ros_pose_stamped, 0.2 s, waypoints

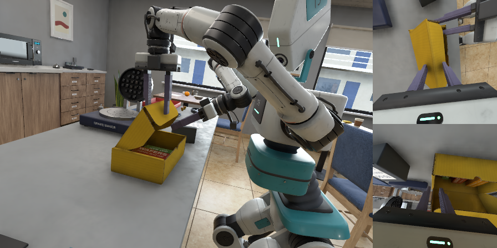R 429 38 112, 82 -7 -57, 10 100 1, 28. L 473 162 187, -9 0 -100, -99 6 9, 50. Base. Camera 286 770 319, 14 -96 -25, -97 -18 14
right_pose: {position: {x: 0.4294, y: 0.0379, z: 0.1116}, orientation: {x: 0.046, y: 0.886, z: -0.018, w: 0.462}}
right_gripper: {position: 0.0278}
left_pose: {position: {x: 0.4726, y: 0.1621, z: 0.1875}, orientation: {x: 0.686, y: -0.727, z: -0.031, w: 0.030}}
left_gripper: {position: 0.0501}
base: {forward: 0.0000, left: 0.0000, turn_left: 0.000}

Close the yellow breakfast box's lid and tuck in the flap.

right_pose: {position: {x: 0.4223, y: 0.0177, z: 0.1098}, orientation: {x: 0.063, y: 0.890, z: -0.042, w: 0.450}}
left_pose: {position: {x: 0.4740, y: 0.1617, z: 0.1848}, orientation: {x: 0.686, y: -0.726, z: -0.031, w: 0.031}}
left_gripper: {position: 0.0492}
